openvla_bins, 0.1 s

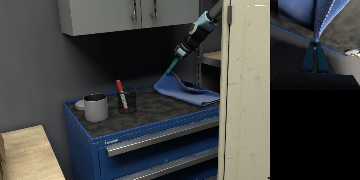R 171 -96 1447, -48 69 55, -52 29 -81, 8. Camera 471, -6 -95 -30

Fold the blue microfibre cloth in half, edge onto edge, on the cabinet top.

139 124 138 130 139 134 24
